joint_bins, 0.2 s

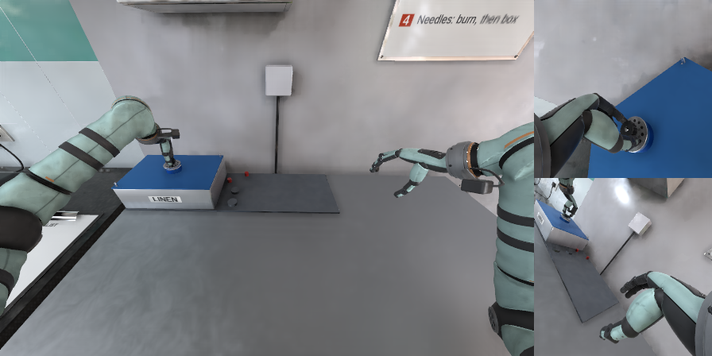R joints 46 44 17 117 107 -120 51, 514 -269 188, 20 26 -94, 86 41 30, 62, tips 13 2 105, 18 77 105, 3 77 105. L joints 78 58 -39 72 83 -100 72, 679 336 136, 0 0 -100, -96 -29 0, 13, tips 13 -21 105, 13 -57 106, 5 -36 63. Torso joints 202. Base. Head 1 27. Camera 180 2 446, 79 2 -61, 2 -100 0

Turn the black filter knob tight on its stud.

128 128 128 128 128 128 128 196 128 128 128 128 128 128 128 128 128 128 128 128 128 128 128 128 0 130 113 122 131 142 121 128 128 125 128 128 128 128 128 128
